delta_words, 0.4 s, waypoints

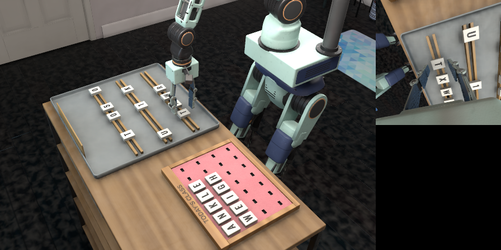R -28 895 1128, 0 100 0, -86 0 -52, 58. Base. Camera 957, -1 66 75, 100 1 0

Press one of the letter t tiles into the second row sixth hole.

R down 15 away 1 tipaway 0 B499500500
